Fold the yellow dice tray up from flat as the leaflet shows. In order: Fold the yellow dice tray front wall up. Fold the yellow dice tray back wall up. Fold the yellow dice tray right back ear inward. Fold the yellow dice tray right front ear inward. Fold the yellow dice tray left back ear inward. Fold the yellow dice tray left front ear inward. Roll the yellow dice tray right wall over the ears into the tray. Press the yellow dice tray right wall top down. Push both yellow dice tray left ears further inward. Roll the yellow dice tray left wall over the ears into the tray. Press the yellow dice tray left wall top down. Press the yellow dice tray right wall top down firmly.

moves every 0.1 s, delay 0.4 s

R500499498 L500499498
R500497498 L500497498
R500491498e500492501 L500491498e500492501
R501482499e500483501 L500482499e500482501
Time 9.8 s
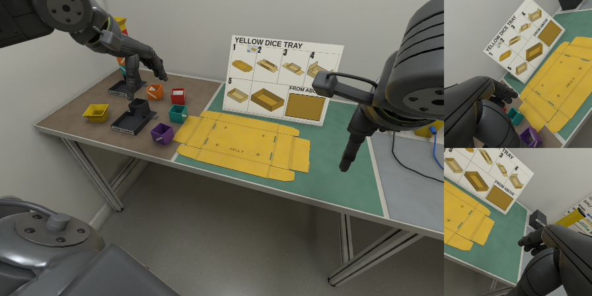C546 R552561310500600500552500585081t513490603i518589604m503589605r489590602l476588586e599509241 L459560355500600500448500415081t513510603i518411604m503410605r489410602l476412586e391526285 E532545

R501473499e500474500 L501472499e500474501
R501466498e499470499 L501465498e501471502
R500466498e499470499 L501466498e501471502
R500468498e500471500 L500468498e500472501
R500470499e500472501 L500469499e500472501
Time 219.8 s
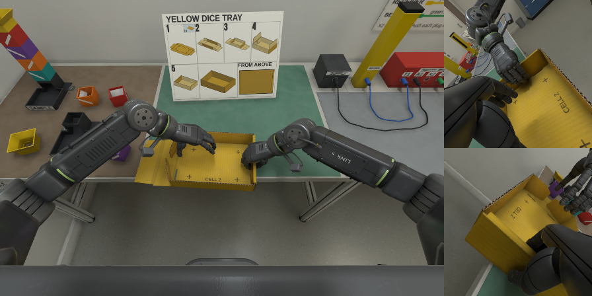C557 R524653326500600500400500505004t511533603i515549604m503550604r489551601l477551591e600595277 L480634329512599503401512489081t513510603i518411604m503410606r489410602l476412586e402599274 E500557

R505500505501495500500 L481500477503485491500
R505500504501495500500 L479502473504485490500
R504500504500495500500i500486494r500498500 L478503470505486490500
R504500504500496500500 L477503468505486490500
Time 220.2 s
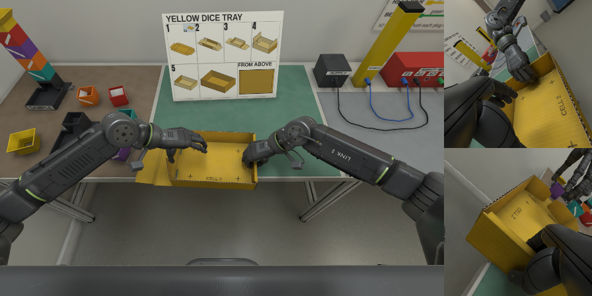C557 R525652327500600500400500502004t511533603i515549604m503550604r489551601l477551591e600594278 L475632324520598508407521471081t513510603i518411604m503410606r489410602l476412586e393597263 E500557

R503500503500496500500i499487495 L477503467506486490500
R502500503 L478503468505487491500
L485502476504491493500
L492501486502495496500
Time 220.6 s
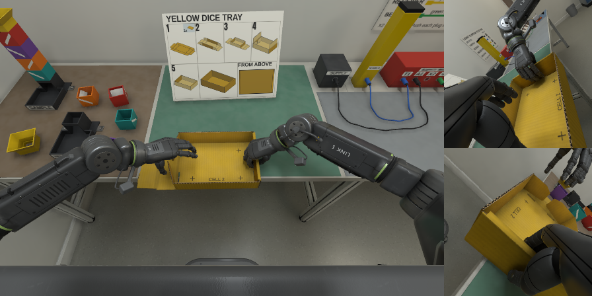C557 R527652328500600501400500497004t511533603i518549604m503550604r489551601l477551591e599594279 L470632318527595514414530459081t513510603i518411604m503410606r489410602l476412586e385592250 E500557

hold
Rt501522489r500497499
hold
hold
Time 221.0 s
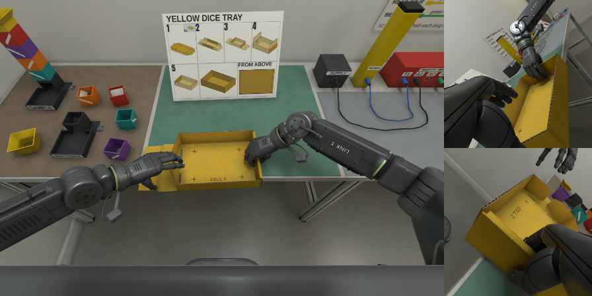C557 R528652330500600500400500493004t511533603i519550605m503550604r489550602l478551591e599594280 L462633309534591525426542448081t513510603i518411604m503410606r489410602l476412586e378583238 E500557

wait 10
Rt501520491i499488495m500493497r501497499
R500499499500501500500t500509497i499495498m500497499r500499499
R499498499t500499500i500501500m501500500r500501500
R499495499m501500500
R500488499i500501500m500501500r500501500l500502500
R501481500l500501500
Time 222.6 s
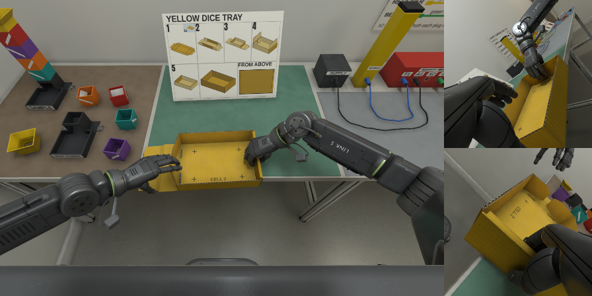C557 R527652330500600500400500493004t511533603i519549605m503550604r489550602l478551591e598594280 L462633307535590526427544447081t513510603i518411604m503410606r489410602l476412586e377582236 E500557

R503474500t500499500i500501500m500502500r500502500l500503500
R505470500t500497500i500503500m500503499r500503500l500504500
R508469501t500488500i500510500m500509499r500508500l500509500
R511470502t501494500i499504500m500503500r501503500l499504500
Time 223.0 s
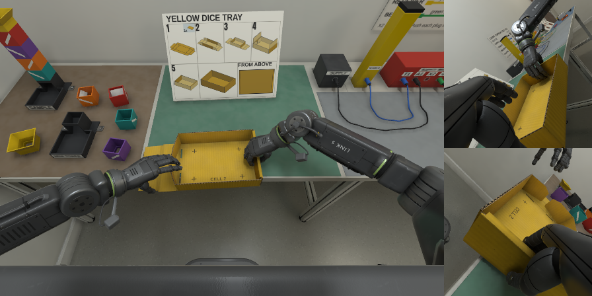C557 R527650330500600500400500494008t511530603i519552605m503552605r488552602l478551591e599594280 L462633307535590526427544447081t513510603i518411604m503410606r489410602l476412586e377582236 E500557

R517475502t501491501i499507500m500507501r501506500l499507500
R521481503m500503501
R523489502t500490501i500509501m500509501r500509501l500508500
R522496502t500487500i500512500m500512500r500512501l500512500
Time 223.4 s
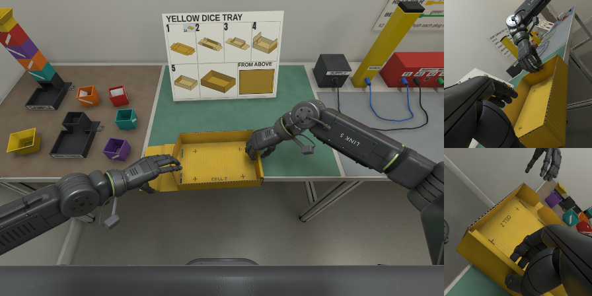C557 R529641331500600501400500494020t511524603i519558605m503557604r488557602l478558591e601590281 L462633307535590526427544447081t513510603i518411604m503410606r489410602l476412586e377582236 E500557

R517502501t500484500i500516500m500516500r500516500l501513500
R512505501t500482500i500517500m500518500r500515500l500513498
Rt501483500i500517499m500518500r500515500l500512496
R503503500t501487499r500514500l500510496
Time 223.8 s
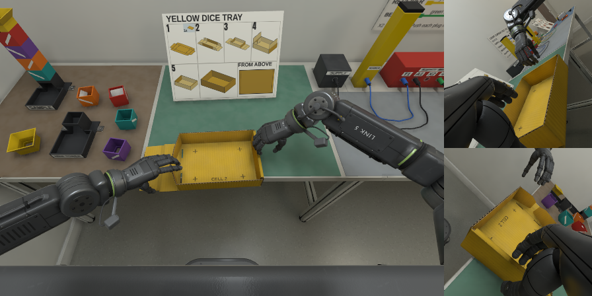C557 R535636332500600501400500494036t512516604i518565606m503564605r489564602l477565592e605587279 L462633307535590526427544447081t513510603i518411604m503410606r489410602l476412586e377582236 E500557

Rl500507496
Rt500497499
hold
hold
